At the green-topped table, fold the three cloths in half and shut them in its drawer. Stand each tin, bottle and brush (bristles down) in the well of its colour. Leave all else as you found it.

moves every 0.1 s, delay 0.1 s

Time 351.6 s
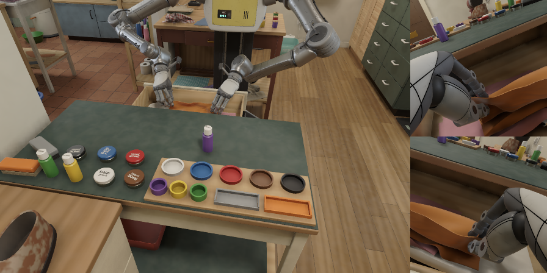C539 R461660512532591473475481405005t517540634i525560637m506562635r488561631e392598612 L512658497461590481525530592006t517460634i525438635m507438636r489439631e614585505

Ri500501499 Li501500500
Rt500497500i500500499m500502500r500503500 Lt500502500i500498500m500498500r500497500
hold
Rm500502500 L501499501
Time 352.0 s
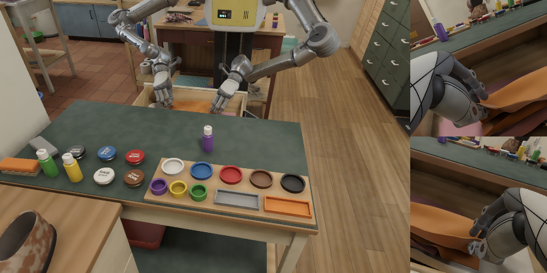C539 R461660512532591473475481405009t516538634i525563635m506563635r488564631e392598612 L512658497461590481525530592009t517462634i525437635m507437635r489437631e614585505

Lt500501500
Rt500497500i500503500m500503500r500503500 Lt499503500i500497500m500497500r500497500
hold
R501498501
hold
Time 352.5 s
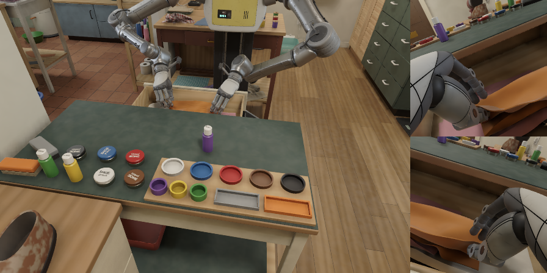C539 R461660512532591473475481405016t516534634i525566635m506566635r488567631e392598612 L512658497461590481525530592015t516465634i525434635m507434635r489433631e614585505

R501498501t500497500i500503500m500503500r500503500 L501498501t499503500i500497500m499497500r500497500
R501497501 L501496502
R501495502t500497500i500504500m500504500r500503500 L502495503m500497500r500497500
R500493503t500497500i500503500m500503500r500503500 L502494504t499503500i500497500m500497500r500497500
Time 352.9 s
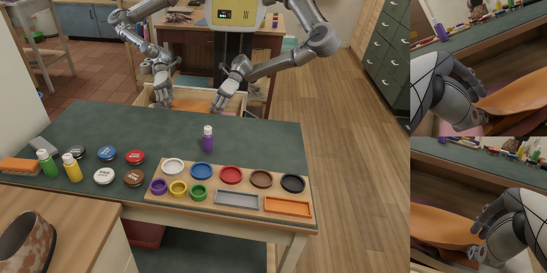C539 R461659513532591473475481405021t515532634i525569635m506569635r488570631e392598612 L512658497461590481525530592021t516468634i525431635m506431635r489430631e614584505

R500492504t500497500i500503500m500503500r500503500 L503492505i500497500m500497500
R500491504i500503500m500503500r500503500 L503491505t499504500i500497500m500497500r500497500e501494498
R499489504t500498500i500503500m500503500r500503500 L504489505i500498500e501493498
R498487504t500498500 L505488505i500498500m500498500r500498500e503492498
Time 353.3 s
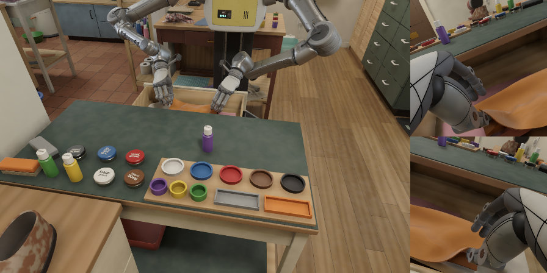C539 R461656514532591473475481405028t515529634i525573635m506573635r488573631e391596612 L512655499461590481525530592027t515471634i525428635m506427635r489427631e615583505

R497485505 L506485505t500502500i500498500r500498500e505490498
R497484505 L507484504t500501500e505488498
R496483505 L507483504
R494482504 L508482504501500500500
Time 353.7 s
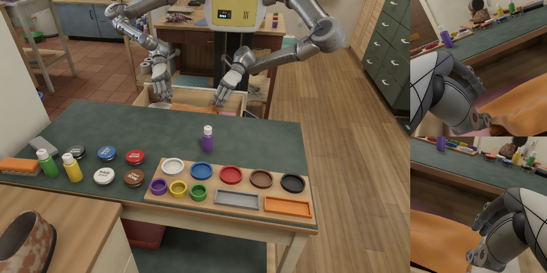C539 R459651516532591473475481405032t515527634i525575635m507575635r488575631e389590613 L514649500461590481525530592032t515473634i525425635m506426635r489425631e617579504

R494481504 L509481503
R493479504 L510480503
R491478505 L511479503501500500500e510481499
R490478505 L512478503e511478499
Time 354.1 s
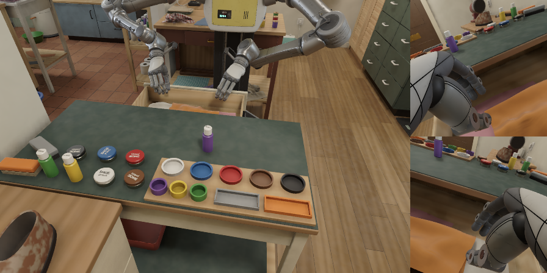C539 R456643517532591473475480405032t515527634i525575635m507575635r488575631e386581615 L518641501461590482525529592032t515473634i525425635m506426635r489424631e621574504

R490478505 L513478502501500500500
R490478504 L513479501502500500500
R492481504 L511481501
R494485503 L509485501
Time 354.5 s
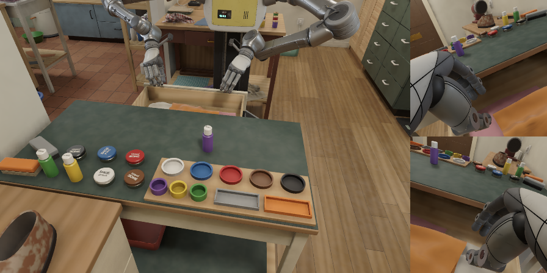C539 R452634519532591473475481405032t515527634i525575635m506575635r488575631e384569617 L523632502461591484525527593032t515473634i525425635m506426635r489424631e627566504

R496491502 L506490501
R498496501
hold
R501499501
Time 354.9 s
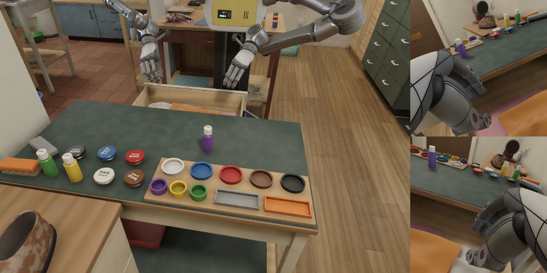C539 R450630519532591473475481405032t515527634i525575635m506575635r488575631e383563618 L525628502461591485525527593032t515473634i525425635m506426635r489424631e630562505

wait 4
L501500501
hold
hold
hold
L507500498501501501500e510494503
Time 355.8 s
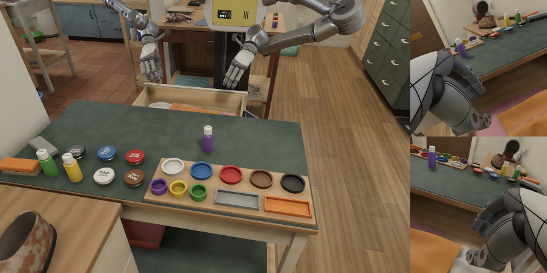C539 R450630519532591473475481405032t515527634i525575635m506575635r488575631e383563618 L525628502461591485525527593032t515473634i525425635m506426635r489424631e630563505

L513500496501503502500e521494508
L520500494501506504500e533494515
L525500493501507505500e541493520
L530501491501508506500e546493526
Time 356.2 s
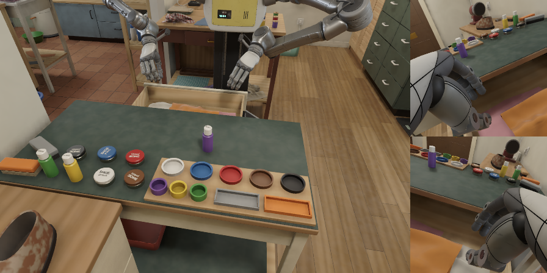C539 R450630519532591473475481405032t515527634i525575635m506575635r488575631e383563618 L531629500457590488529526592032t515473634i525425635m506426635r489424631e638561508

L533502490501509507500
L534501490502510507500
L535501490502510507500
L534501489502510507500
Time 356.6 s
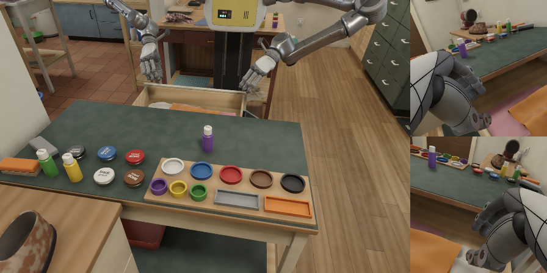C539 R450630519532591473475481405032t515527634i525575635m506575635r488575631e383562618 L543629496448585496539528588032t515473634i525425635m506426635r489424631e657558521

L534502489502510507500
L533503490502510507500
L532503490502509506500
L533503489502509506500
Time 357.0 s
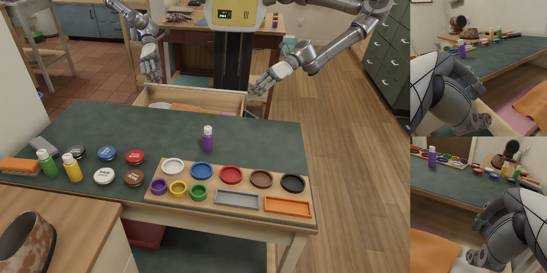C539 R450630519532591473475481405032t515527634i525575635m506575635r488575631e383562618 L557630492441580506549530582032t515473634i525425635m506426635r489424631e673565538

L534502489501509507500e513553543
L533502490501508507500e506541532
L527501491501507507500e501529520
L521502492501506505500e498520511
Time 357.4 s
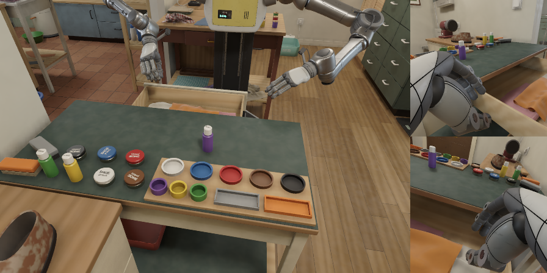C539 R450630519532591473475481405032t515527634i525575635m506575635r488575631e383563618 L570631488436575515556533576032t515473634i525425635m506426635r489424631e679584555

L516501494501505504500e497513505
L509500497
L503499500
hold
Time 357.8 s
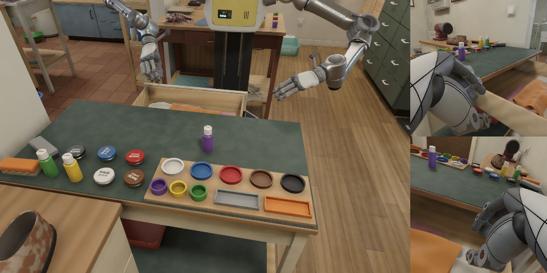C539 R450630519532591473475481405032t515527634i525575635m506575635r488575631e383563618 L576631486433572520559534573032t515473634i525425635m506426635r489424631e678590558

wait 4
L499499501
hold
hold
hold
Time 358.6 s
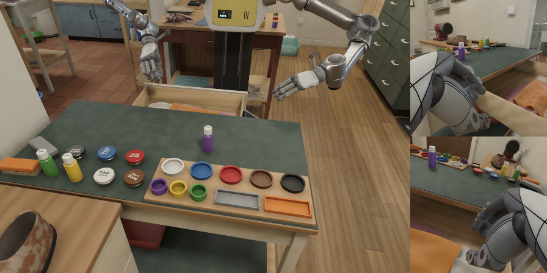C539 R450630519532591473475481405032t515527634i525575635m506575635r488575631e383563618 L575631486433572520559534573032t515473634i525425635m506426635r489424631e678590558

R500499500501500500500 L494499501499499499500
R501499498501500501500 L488498502499498498500
R502500496501499502500 L480497503499496496500
R502501494501499502500 L474496503499495495500
